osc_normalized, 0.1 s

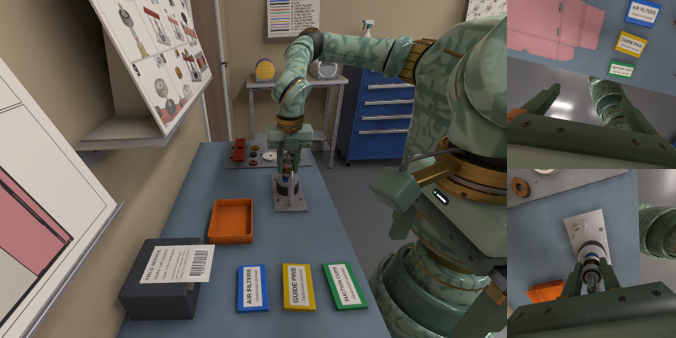R 447 -126 81, 1 0 -100, -100 2 -1, 31. L 346 272 188, 0 0 -100, 0 -100 0, 110. Base. Camera 531 438 434, 2 -85 -53, -100 1 -4

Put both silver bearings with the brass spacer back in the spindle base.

[0.000, -0.001, -0.018, 0.000, 0.000, 0.000, 0.61, 0.000, 0.000, 0.000, 0.000, 0.000, 0.000, -1.00, 0.000, 0.000, 0.000]
